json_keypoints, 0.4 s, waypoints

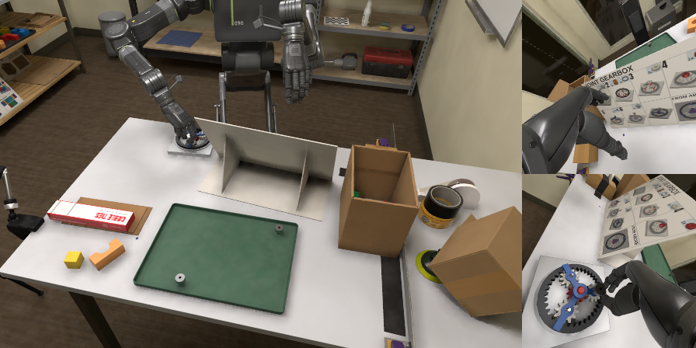R 518 -258 65, 0 0 -100, 65 76 0, 9, tips 15 38 123, 24 61 125, 6 62 125, -10 42 62, -21 39 56. L 621 82 305, 0 0 -100, -100 0 0, 96, tips 15 12 123, 21 -106 124, 4 -106 125, -13 -107 122, -28 -104 102. Base. Camera 1611 -104 871, -73 8 -67, 9 100 2
{"right": {"points": [518.4, -258.2, 184.8, 509.2, -269.0, 64.7, 527.8, -247.1, 64.8], "thumb": [15.0, 37.8, 122.7], "index": [23.8, 60.9, 125.2], "middle": [6.3, 62.0, 124.7], "ring": [-10.0, 42.0, 61.9], "little": [-21.2, 39.1, 56.1]}, "left": {"points": [621.6, 82.3, 424.9, 563.3, 82.2, 305.0, 679.3, 82.3, 304.8], "thumb": [15.0, 12.0, 123.1], "index": [21.1, -105.7, 124.2], "middle": [4.0, -106.2, 125.3], "ring": [-12.5, -106.9, 121.5], "little": [-28.1, -104.4, 102.2]}, "base": [0.0, 0.0, 0.000]}

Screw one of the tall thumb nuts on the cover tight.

{"right": {"points": [516.3, -258.4, 183.0, 500.3, -278.6, 63.1, 532.7, -238.7, 63.0], "thumb": [15.1, 24.0, 124.5], "index": [23.8, 70.5, 125.2], "middle": [6.3, 68.8, 124.9], "ring": [-9.9, 40.4, 65.7], "little": [-21.2, 38.9, 59.9]}, "left": {"points": [621.4, 82.4, 425.0, 563.0, 82.3, 305.2, 679.0, 82.4, 304.8]}, "base": [0.0, 0.1, 0.000]}
